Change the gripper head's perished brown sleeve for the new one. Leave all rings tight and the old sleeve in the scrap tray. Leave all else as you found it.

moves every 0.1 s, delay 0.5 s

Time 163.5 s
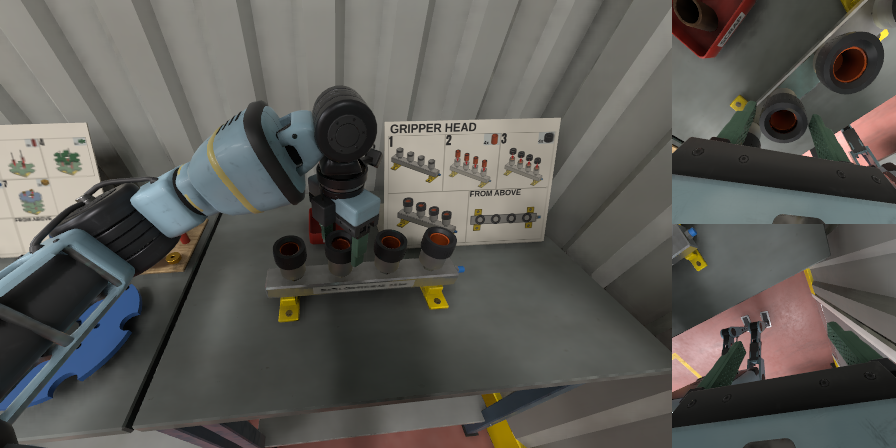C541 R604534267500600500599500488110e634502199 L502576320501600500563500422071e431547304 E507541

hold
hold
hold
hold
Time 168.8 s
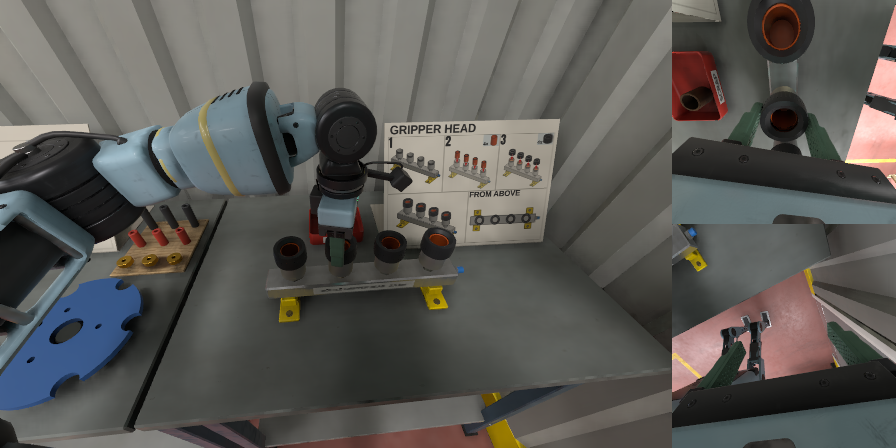C541 R604534267500600500599500488110e634502199 L501576320500600499480499402056e427533303 E507541

hold
L500500500500509500500
L500500500500523500500
L500500500500533500500
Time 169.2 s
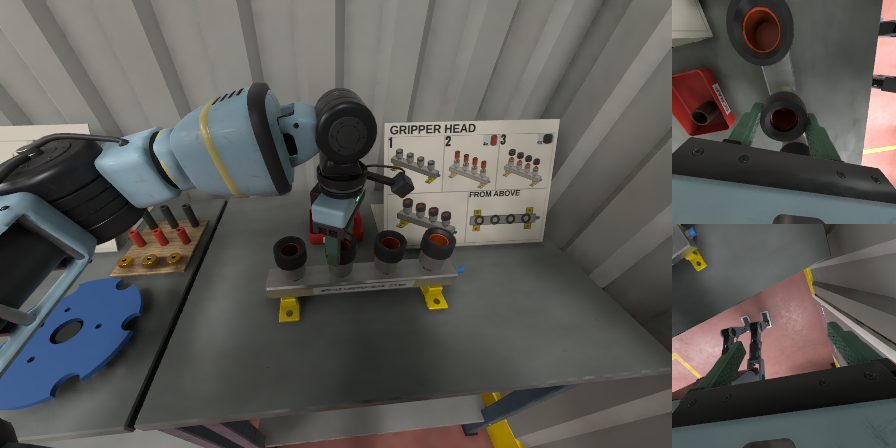C541 R604534267500600500599500488110e634502199 L501576320500600499464499407056e427534303 E507541

L500501500500537500500
L500501500500537500500
L500501500500536500500
L500500500500537499500
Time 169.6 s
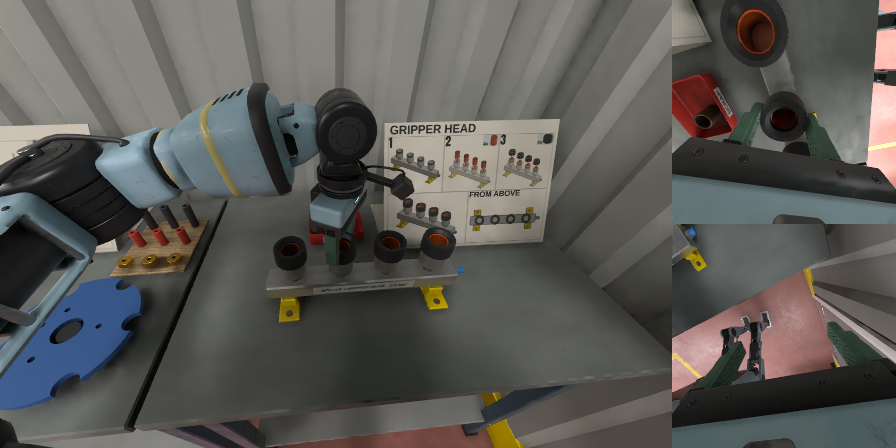C541 R604534267500600500599500488110e634502199 L501576320500600499455499411056e427534303 E507541

L500500500500537499500
L501500500500537500500
L501500500500537500500
L500500499500537499500
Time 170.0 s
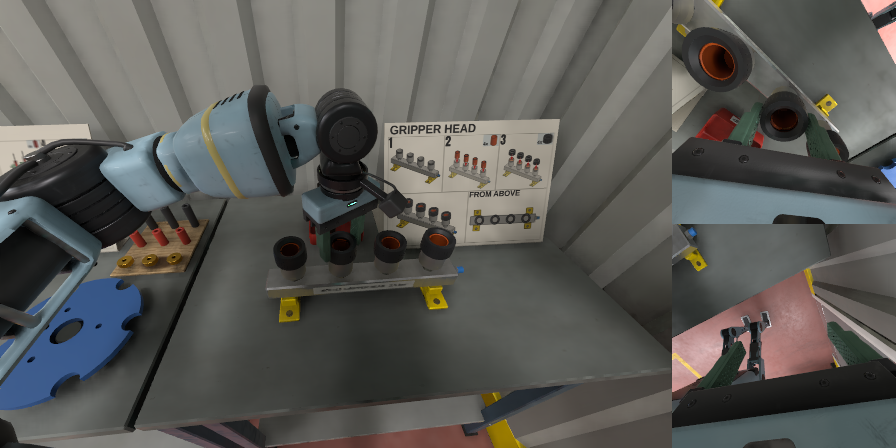C541 R604534267500600500599500488110e634502199 L501576321499600500415499447056e428535304 E507541

L500500499500537499500
L500500499500537500500
L501500500500537500500
L501500500500537500500
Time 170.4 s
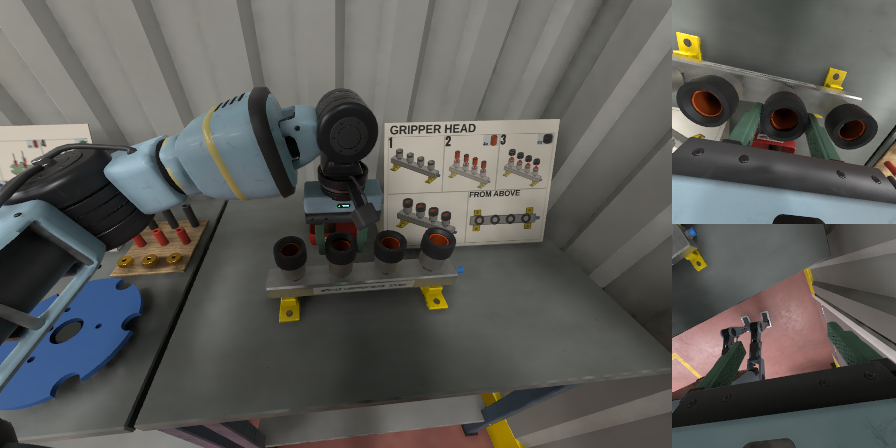C541 R604534267500600500599500488110e634502199 L501576321499600500400499500056e428537304 E507541

L501500500500529500500
L500500500500514500500
hold
hold
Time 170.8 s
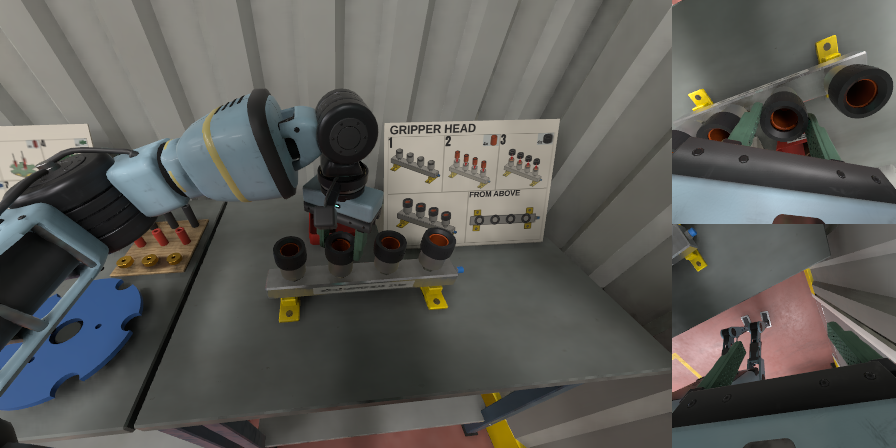C541 R604534267500600500599500488110e634502199 L501576320499600500415499553056e428538304 E507541

L500500500500500500515
hold
hold
hold
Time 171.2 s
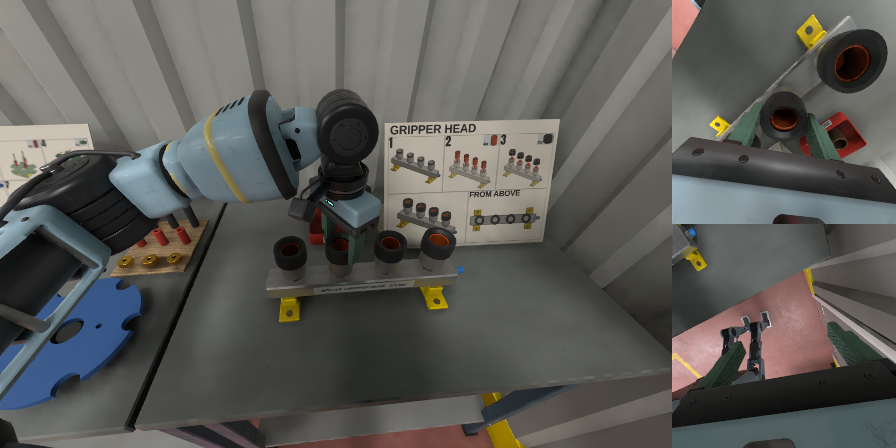C541 R604534267500600500599500488110e634502199 L502576321499600500437499578056e429538304 E507541

hold
hold
hold
hold
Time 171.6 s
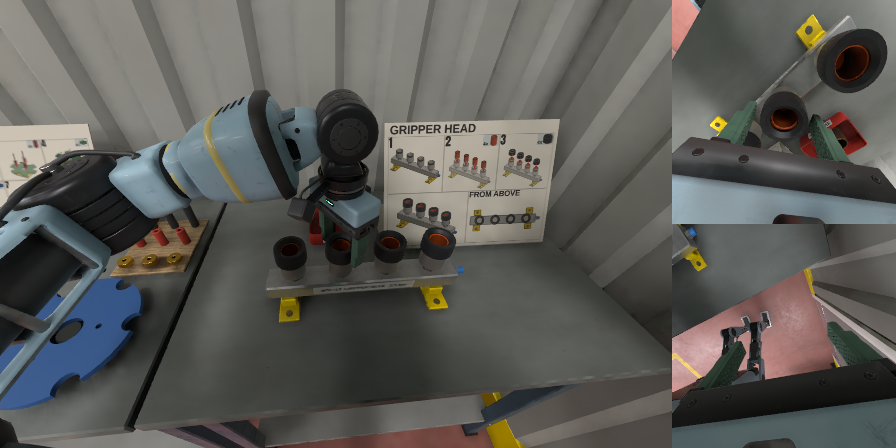C541 R604534267500600500599500488110e634502199 L502576321499600500437499578071e428539304 E507541

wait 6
L500500500500493500500
L500500500500481500500
L500500500500472500500
L500500500500469500500
L500500499500470500500
L499500499500470500500
L499500500500470500500
L500500500500469500500
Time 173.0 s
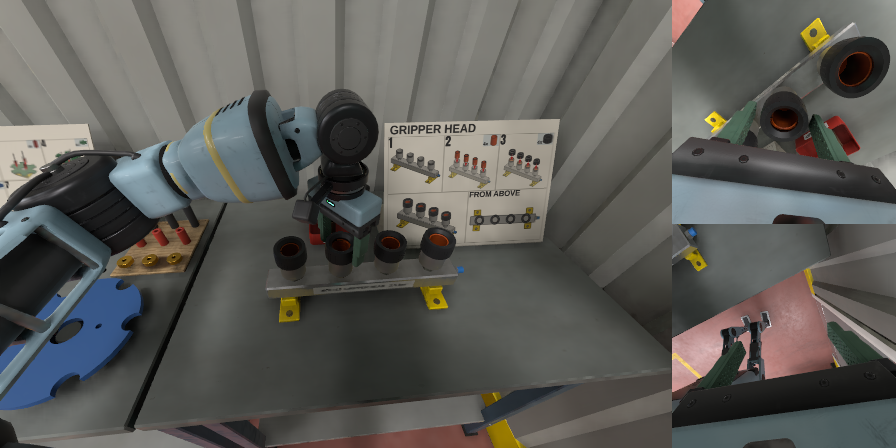C541 R604534267500600500599500488110e634502199 L502576321499600500431499573071e429539304 E507541

L501500500500469500500
L500500500500470500500
L500500500500469500500
L500500500500470500500
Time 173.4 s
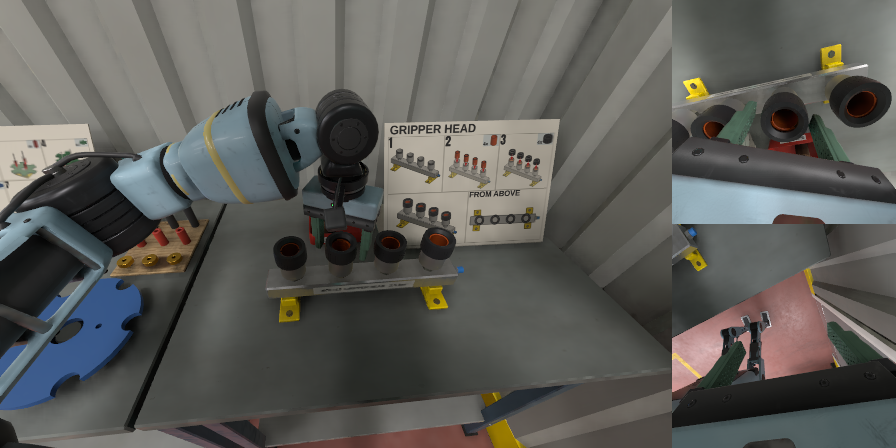C541 R604534267500600500599500488110e634502199 L501576320499600500404499529071e428539304 E507541

L500500500500470500500
L500500500500470500500
L500500500500469500500
L500500500500469500500
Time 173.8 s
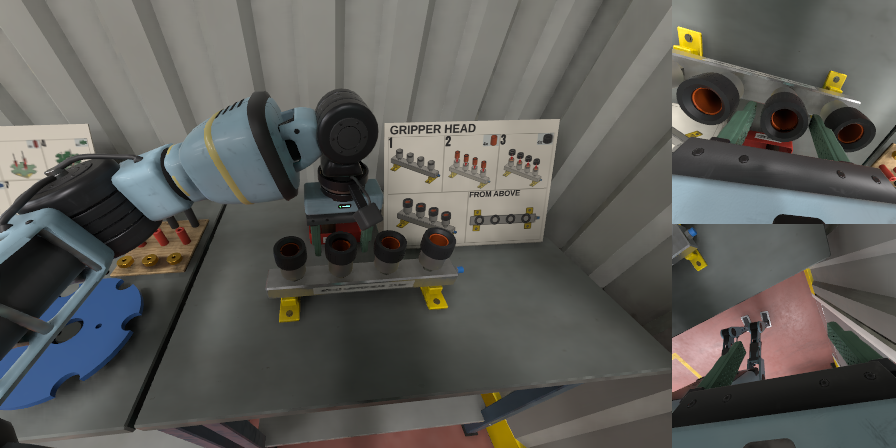C541 R604534267500600500599500488110e634502199 L502576320499600500401499489071e429540304 E507541

L500500500500469500500
L500500500500470500500
L500500500500470500500
L500500500499470500500
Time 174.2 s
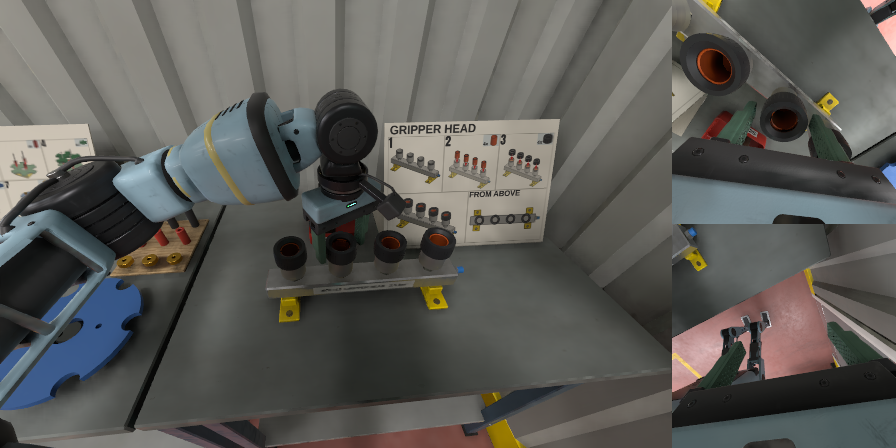C541 R604534267500600500599500488110e634502199 L501576320500600500416499445071e429541304 E507541

L500500500499469500500
L500501500500469500500
L500501500500469500500
L500500499500470500500
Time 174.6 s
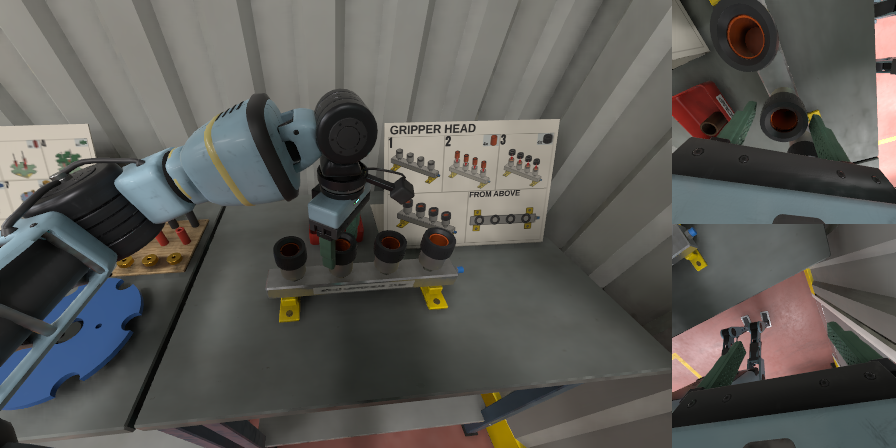C541 R604534267500600500599500488110e634502199 L502576320500600500455500411071e429541304 E507541

L500499500500470500500
L500500500500470500500
L500500500500469500500
L500500500500476500500
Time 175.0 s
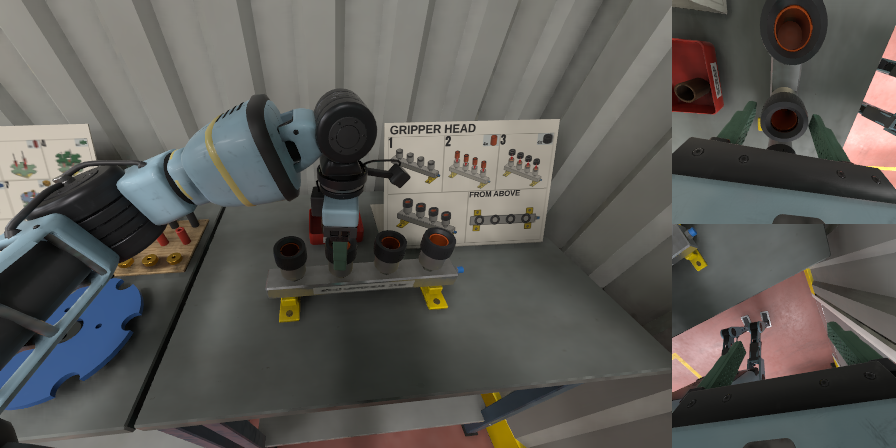C541 R604534267500600500599500488110e634502199 L502576320500600499500499400071e429542304 E507541

L500500500500489500500
hold
L500500501
L500500501500500500500
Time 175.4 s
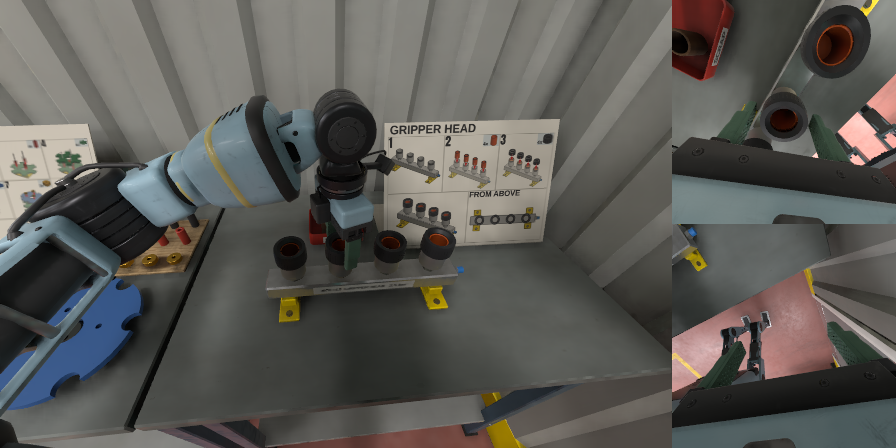C541 R604534267500600500599500488110e634502199 L502576320501600499544499410071e429543304 E507541

hold
hold
hold
L500500500500500500492
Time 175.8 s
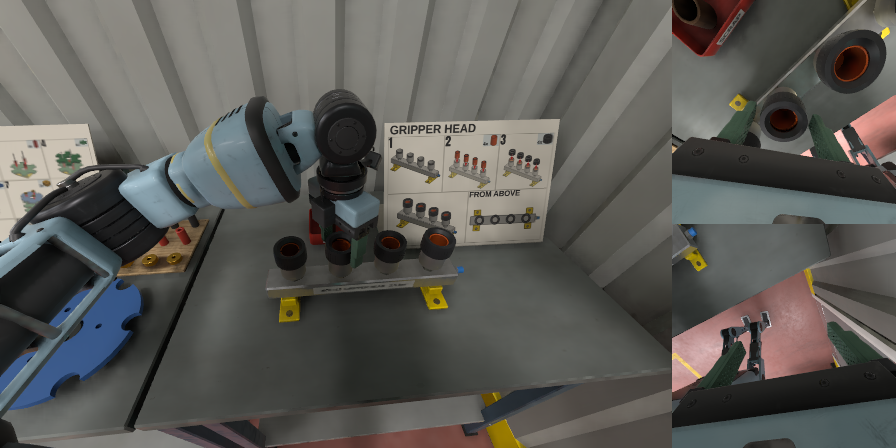C541 R604534267500600500599500488110e634502199 L502576320501600499563499422071e429543304 E507541

hold
L500500500500500500492
hold
L500500500500500500492
hold
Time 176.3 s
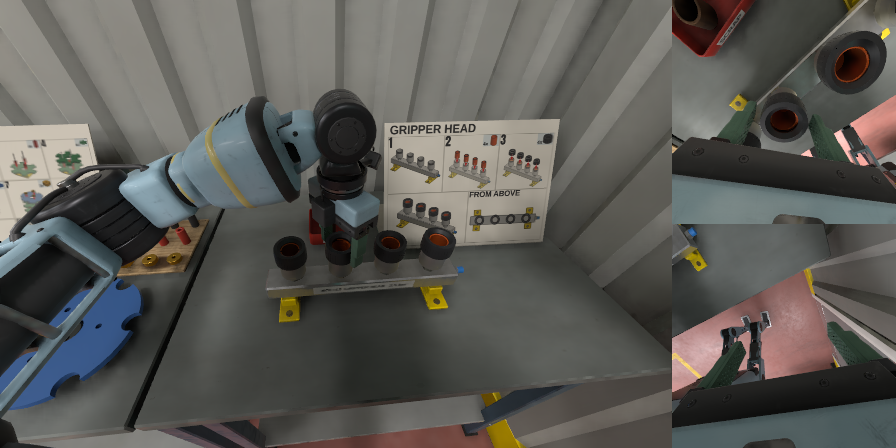C541 R604534267500600500599500488110e634502199 L502576321501600499563499422071e429543304 E507541

hold
hold
hold
hold
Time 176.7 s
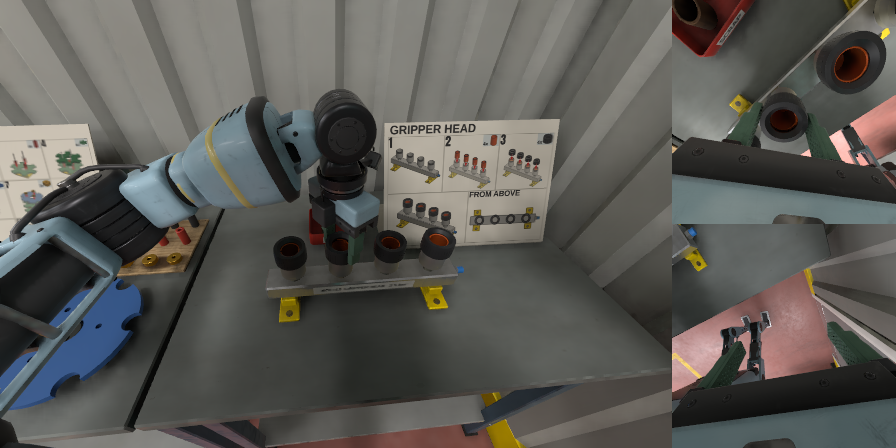C541 R604534267500600500599500488110e634502199 L502576321501600499563499422057e429543304 E507541

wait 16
L500500500500509500500
L500500500500525500500
L500500500500536500500
L500500500500539500500
L500500500500539500500
L500500500500539500500
L500500500500540500500
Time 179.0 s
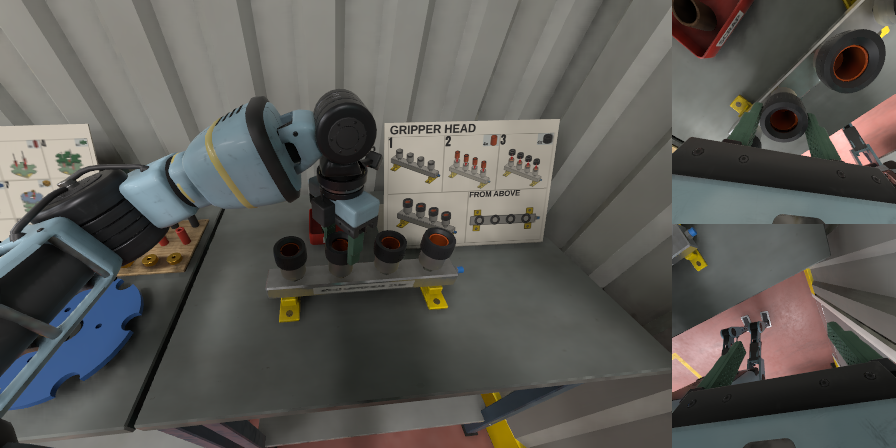C541 R604534267500600500599500488110e634502199 L502576321501600499558499419056e429543304 E507541

L500500500500540500500
L500500500500539500500
L500500500500540500500
L500500500500540500500
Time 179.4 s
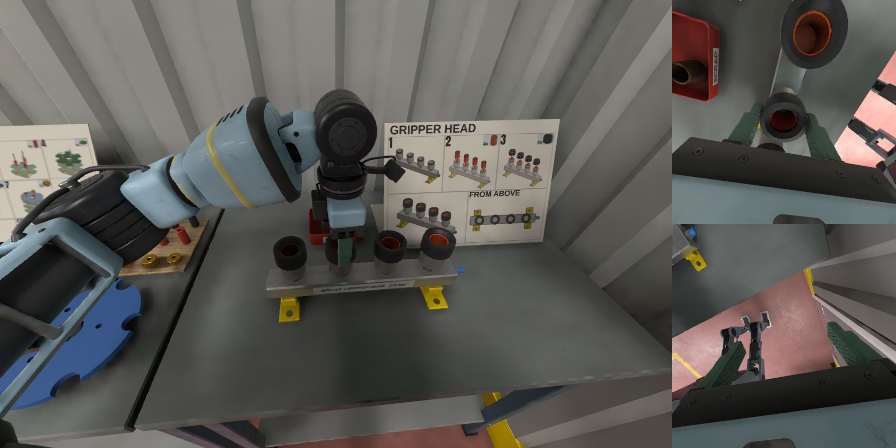C541 R604534267500600500599500488110e634502199 L502577320500600499506499400056e430544304 E507541

L500500500500540500500
L500500500500540500500
L500500500500540500500
L500500500500539500500
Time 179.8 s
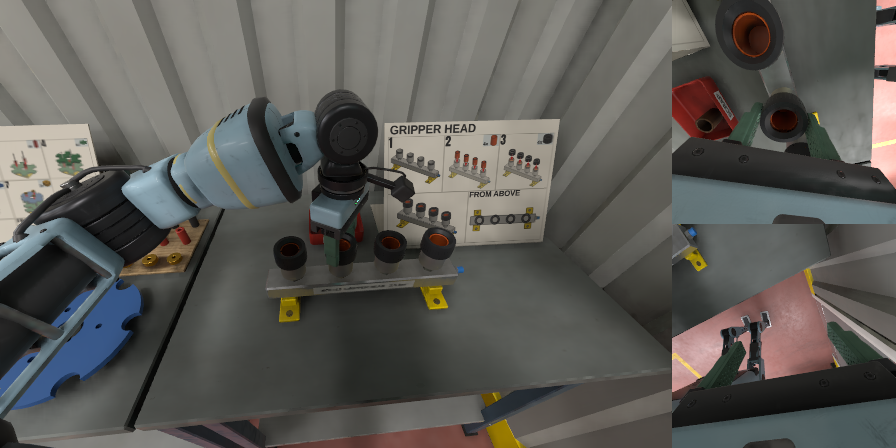C541 R604534267500600500599500488110e634502199 L502577320500600499449499414056e430544304 E507541

L500500500500540500500
L500500500500540500500
L500500500500539500500
L500500500500540500500
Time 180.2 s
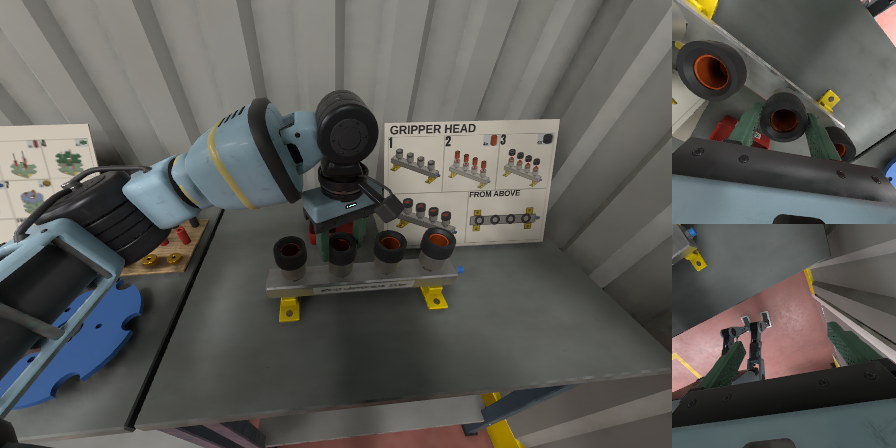C541 R604534267500600500599500488110e634502199 L502577320499600499409499458056e430544304 E507541

L500500500500539500500
L500500500500539500500
L500500500500531500500
L500500500500515500500
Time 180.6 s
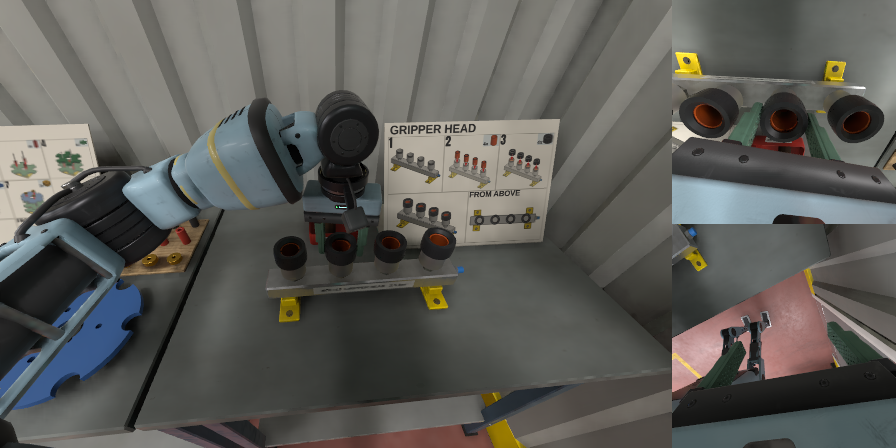C541 R604534267500600500599500488110e634502199 L501577320499600500401499516056e430544304 E507541

hold
hold
L500500500500500500515
hold
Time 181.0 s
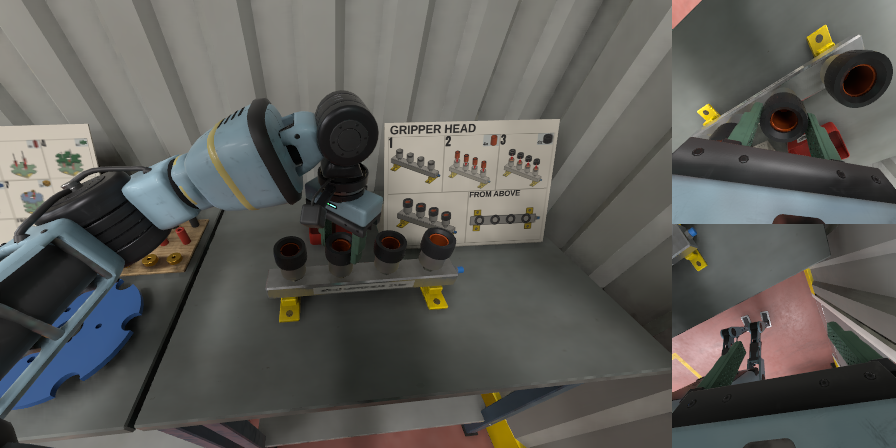C541 R604534267500600500599500488110e634502199 L501577320499600501427499569056e430544304 E507541

hold
hold
hold
hold
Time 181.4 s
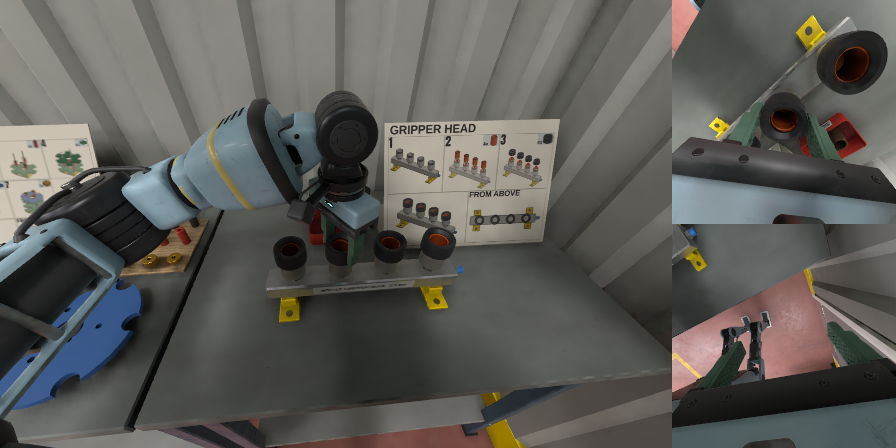C541 R604534267500600500599500488110e634502199 L501577320499600501437499578056e430544304 E507541

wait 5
L500500500500493500500
L500500500500481500500
L500500500500472500500
L500500500500469500500
L500500500500469500500
L500500500500470500500
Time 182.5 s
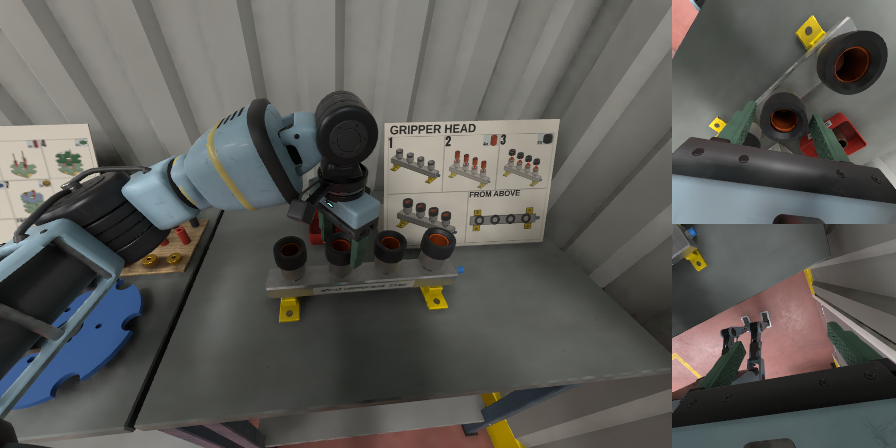C541 R604534267500600500599500488110e634502199 L501577320499600501437499578071e430544304 E507541

L501500500500469500500
L501500500500469500500
L500500500500470500500
L500500500500470500500
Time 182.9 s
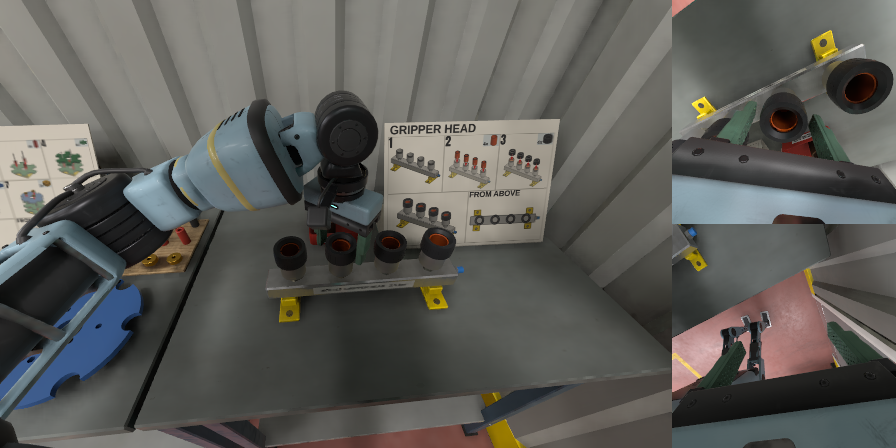C541 R604534267500600500599500488110e634502199 L501577320499600500414499550071e430545304 E507541

L500500500500469500500
L500500500500469500500
L500500500500470500500
L500500500500470500500
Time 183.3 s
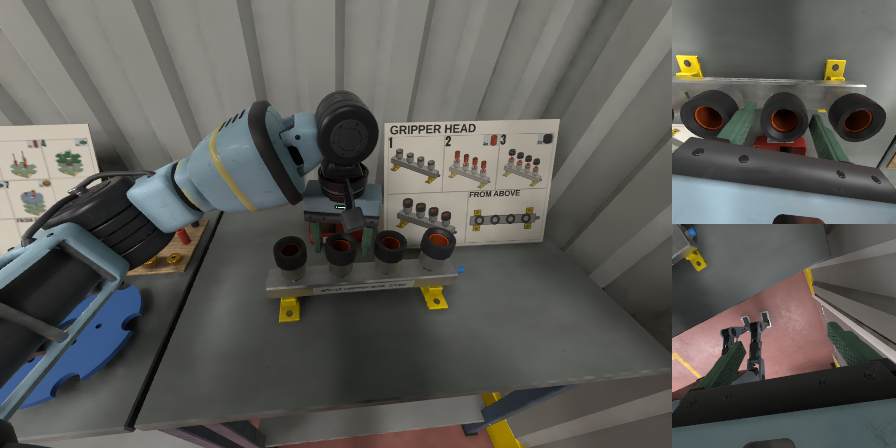C541 R604534267500600500599500488110e634502199 L502577320499600500400499506071e431546304 E507541

L500500500500470500500
L500500500500469500500
L500500500500469500500
L500500499500469500500
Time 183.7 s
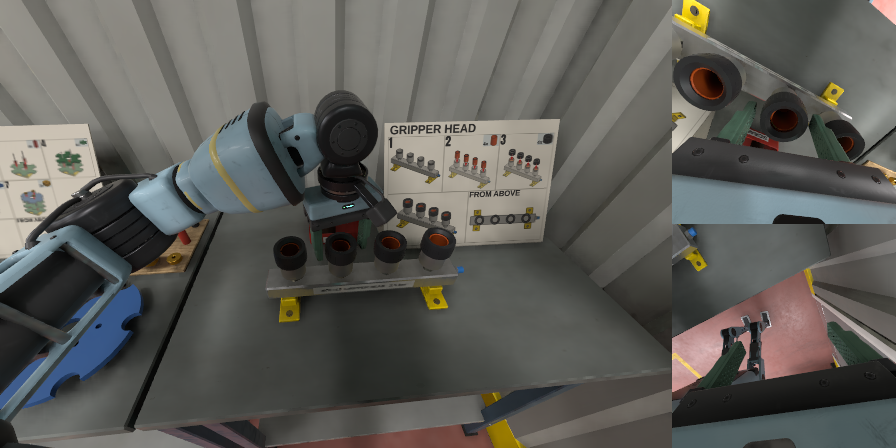C541 R604534267500600500599500488110e634502199 L501577320499600499408499460071e431547304 E507541

L501500499499470500500
L501500500499470500500
L500500501500470500500
L500500500500469500500
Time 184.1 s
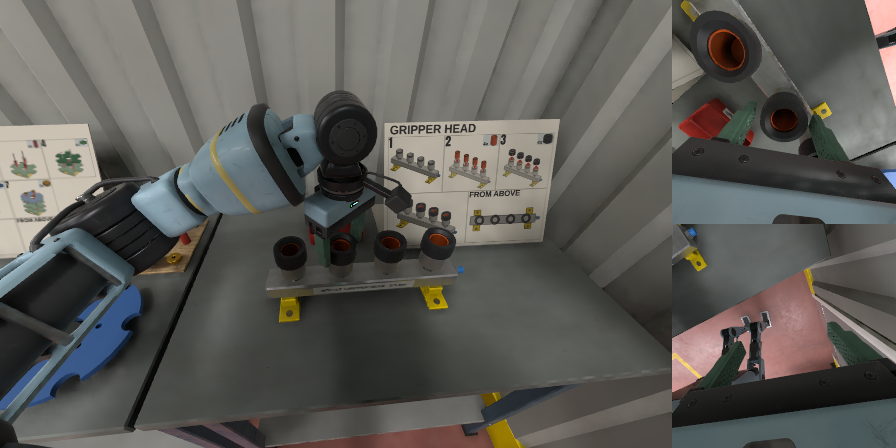C541 R604534267500600500599500488110e634502199 L502577320500600499435499424071e431548304 E507541

L500500500500469500500
L500500500500470501500
L499500500500470501500
L499500500500469500500
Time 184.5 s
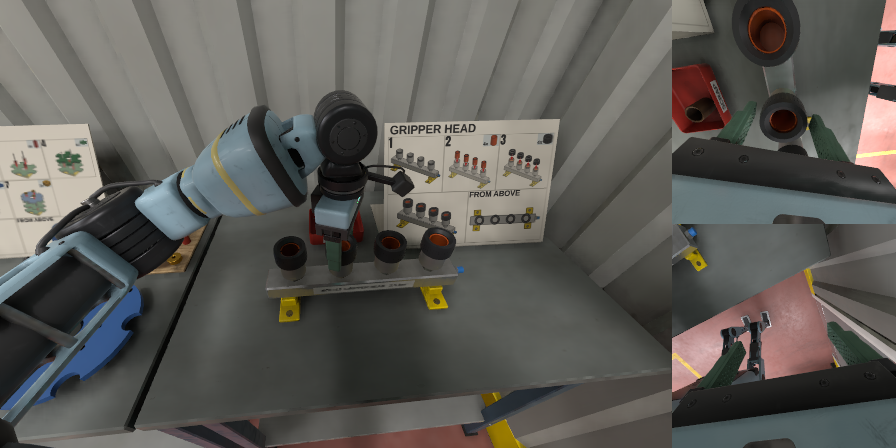C541 R604534267500600500599500488110e634502199 L502577320500600499471499404071e432550304 E507541

L500500500500469500500
L500500500500477500500
L500500500500489500500
hold
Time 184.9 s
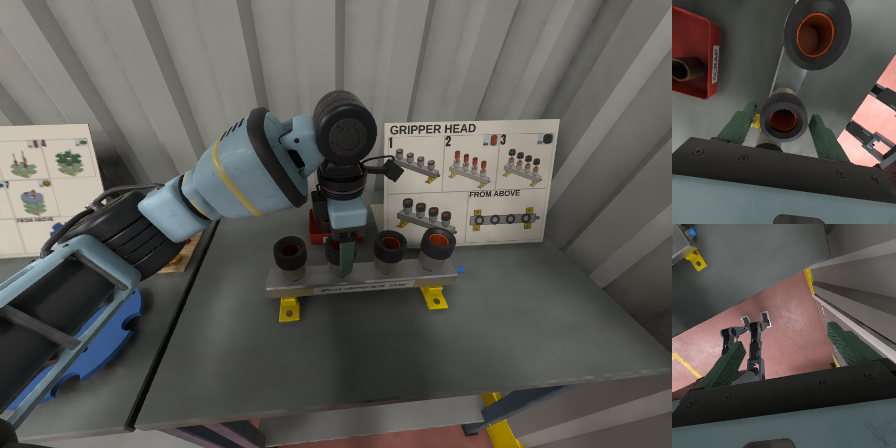C541 R604534267500600500599500488110e634502199 L502577320500600499523499403071e432551303 E507541

hold
hold
hold
hold
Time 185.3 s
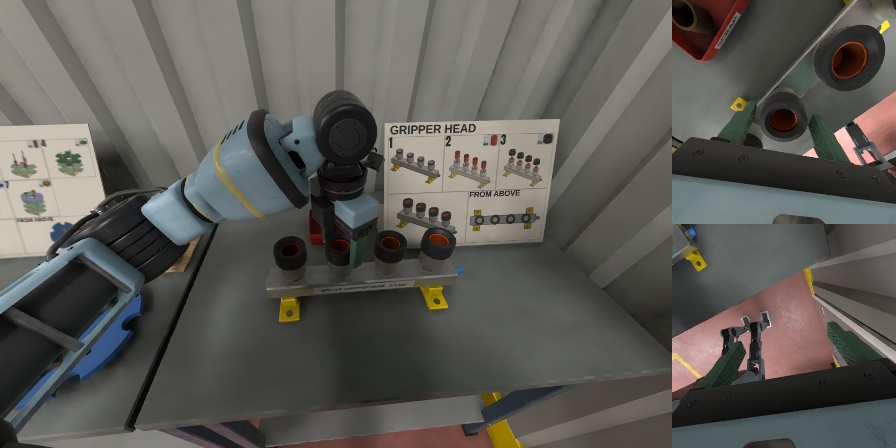C541 R604534267500600500599500488110e634502199 L502577320501600499558499419071e433552303 E507541

hold
L500500500500500500492
hold
L500500500500500500492
hold
L500500500500500500492
hold
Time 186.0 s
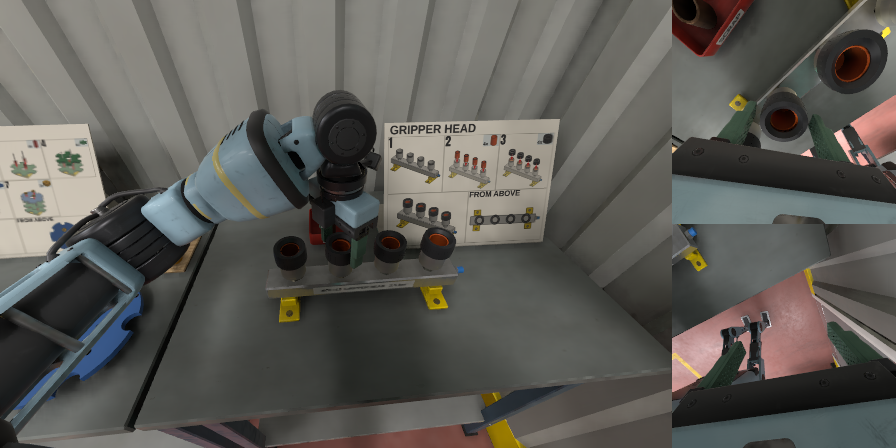C541 R604534267500600500599500488110e634502199 L502577320501600499563499422071e433553303 E507541

hold
hold
hold
hold
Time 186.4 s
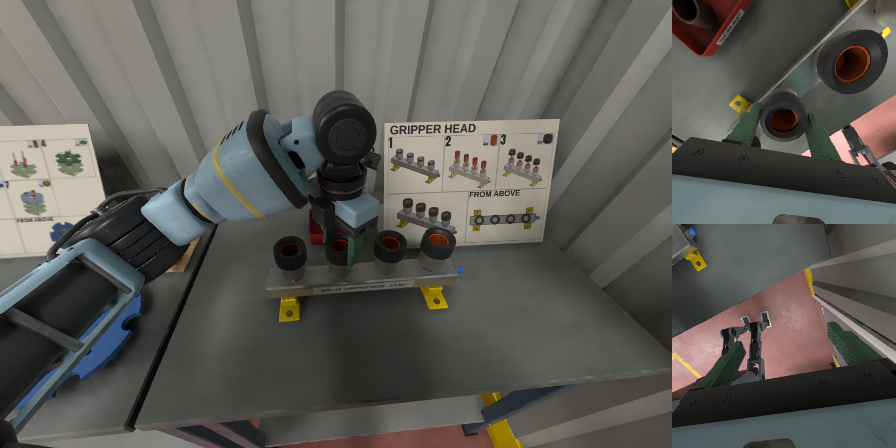C541 R604534267500600500599500488110e634502199 L502577320501600499563499422057e433553303 E507541

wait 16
L500500500500509500500
L500500500500525500500
L500500500500536500500
L500500500500538500500
L500500500500539500500
L500500500500539500500
L500500500500540500500
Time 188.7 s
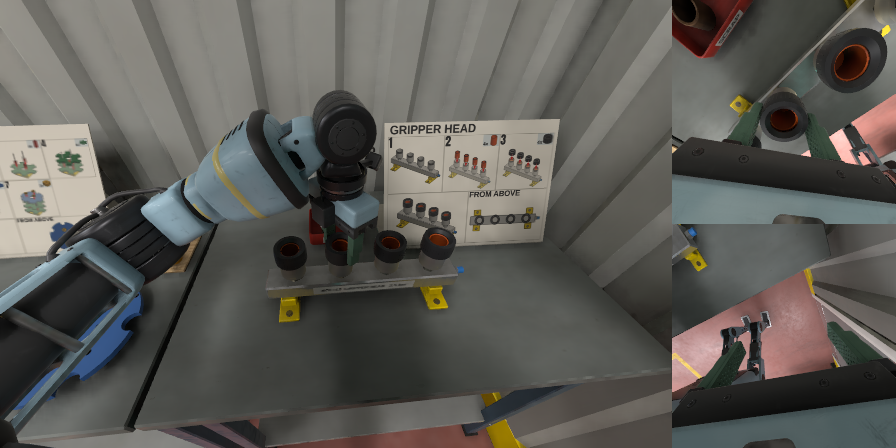C541 R604534267500600500599500488110e634502199 L502577320501600499558499419056e433552303 E507541

L500500500500539500500
L500500500500540500500
L500500500500539500500
L500500500500539500500
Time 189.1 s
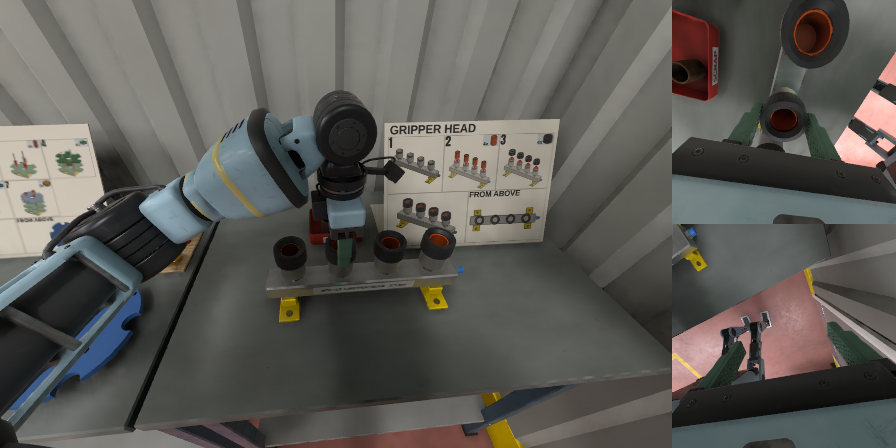C541 R604534267500600500599500488110e634502199 L502577320500600499506499400056e432551303 E507541

L500500500500540500500
L500500500500540500500
L500500500500539500500
L500500500500539500500
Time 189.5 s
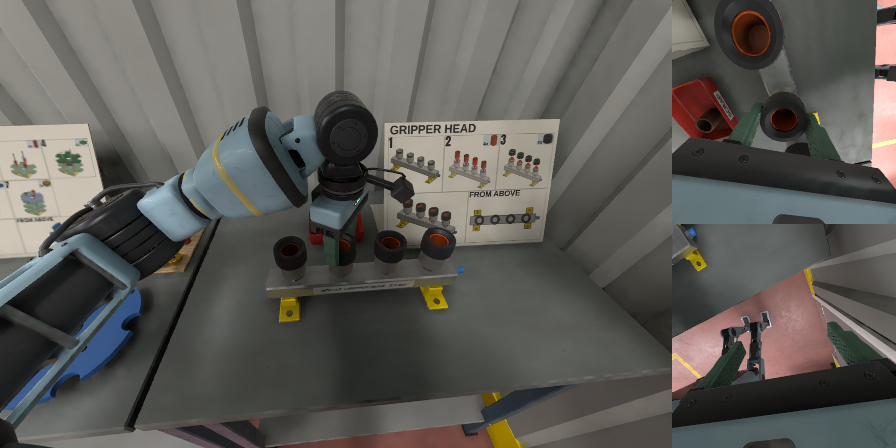C541 R604534267500600500599500488110e634502199 L502577320500600499449499414056e432550303 E507541

L500500500500540500500
L500500500500540500500
L500500500500540500500
L500500500500539500500
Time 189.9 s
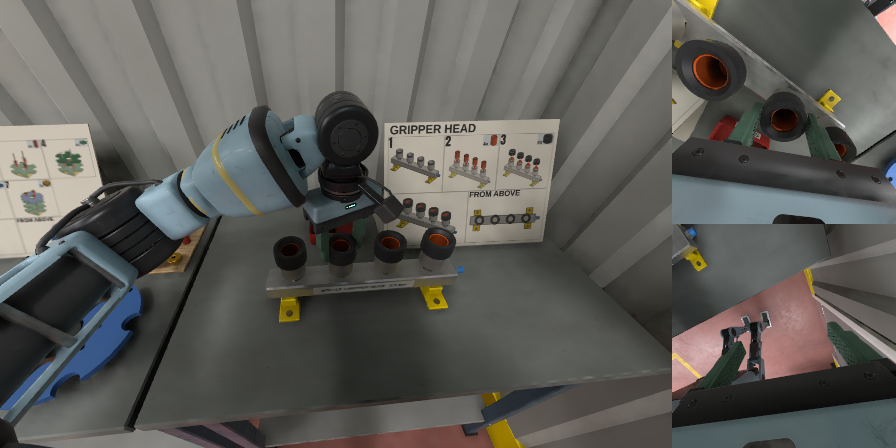C541 R604534267500600500599500488110e634502199 L501577320499600500409499458056e432549304 E507541

L500500500500539500500
L500500500500540500500
L500500500500530500500
L500500500500515500500
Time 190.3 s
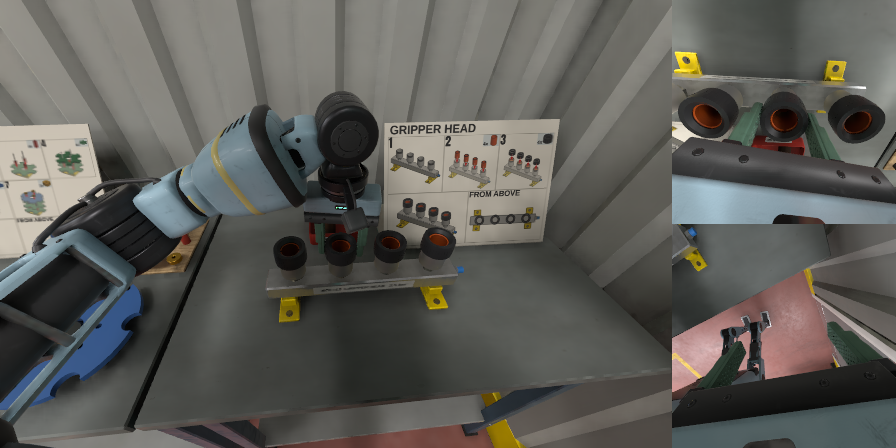C541 R604534267500600500599500488110e634502199 L501577320499600500401499516056e431548304 E507541

hold
hold
L500500500500500500515
hold
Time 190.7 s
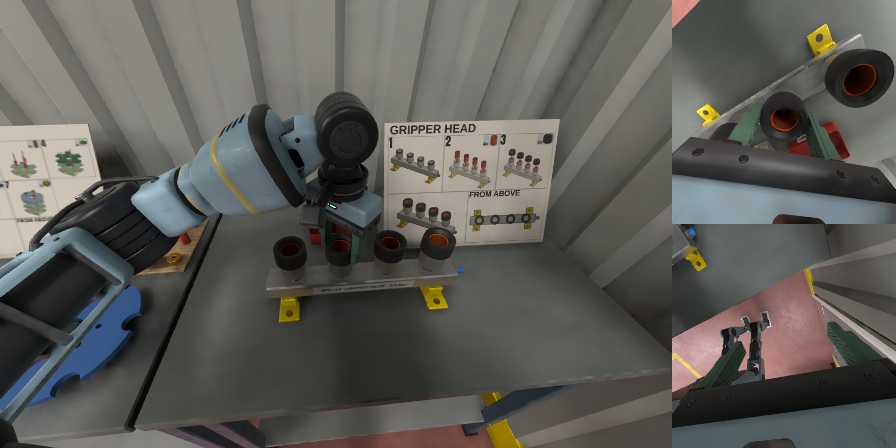C541 R604534267500600500599500488110e634502199 L501577320499600501423499563056e431548304 E507541

hold
hold
hold
hold
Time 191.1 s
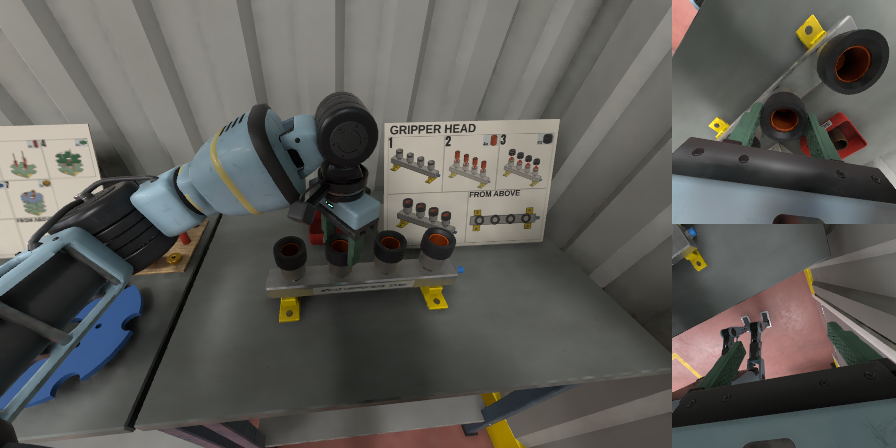C541 R604534267500600500599500488110e634502199 L501577321499600501437499578056e431548304 E507541

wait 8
L500500500500493500500
L500500500500481500500
L500500500500472500500
L500500500500469500500
L500500500500470500500
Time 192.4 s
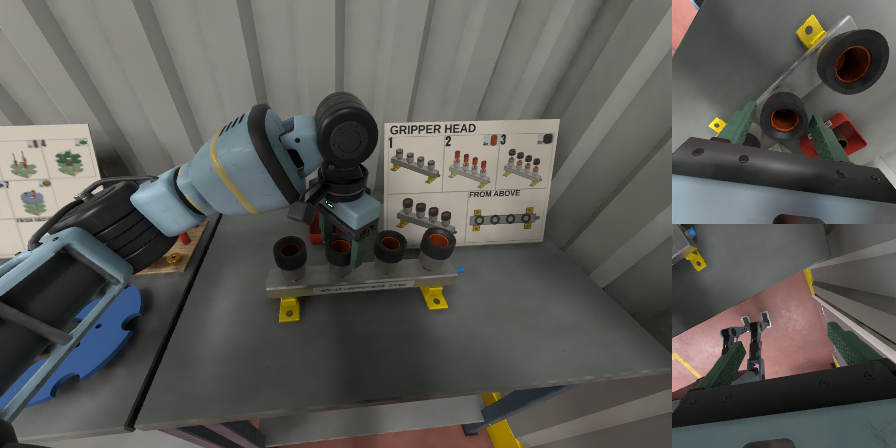C541 R604534267500600500599500488110e634502199 L501577321499600501437499578071e431548304 E507541

L500500500500469500500
L500500500500469500500
L500500500500469500500
L500500500500470500500
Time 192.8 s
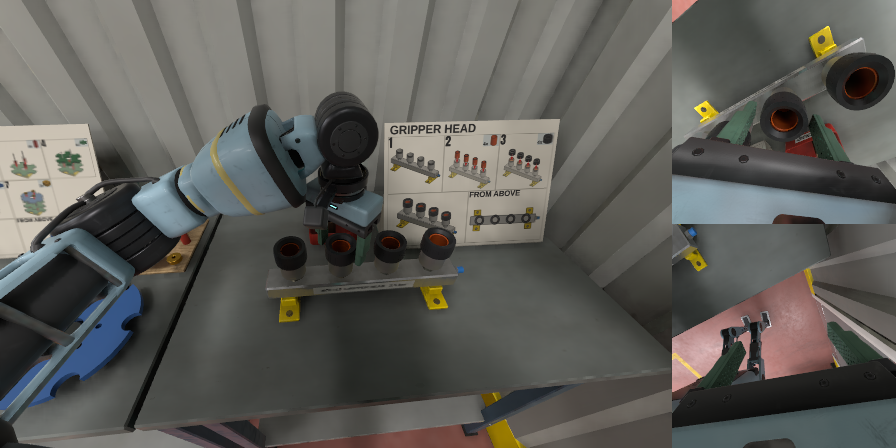C541 R604534267500600500599500488110e634502199 L501577321499600501417499555071e431548304 E507541

L499500499500470500500
L499500499500469500500
L500500500500469500500
L500500500500470500500
